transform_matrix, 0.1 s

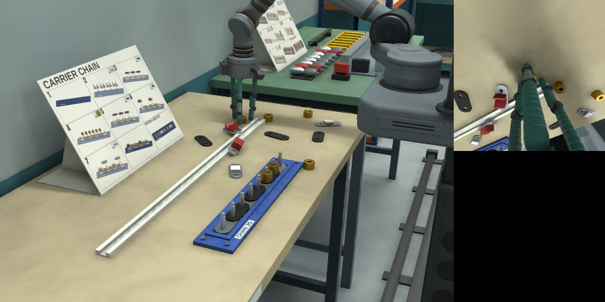R 573 -138 869, 1 0 -100, 17 -99 0, 46. Base. Camera -81 1454 1471, 37 -84 -39, -91 -41 0
matrix: 0.986 0.167 0.008 0.573 0.167 -0.986 -0.002 -0.138 0.007 0.003 -1.000 0.869; gripper: 0.046
base: 0.000 0.000 0.000

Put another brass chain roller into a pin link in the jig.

matrix: 0.986 0.167 0.009 0.572 0.167 -0.986 -0.002 -0.139 0.009 0.003 -1.000 0.869; gripper: 0.006
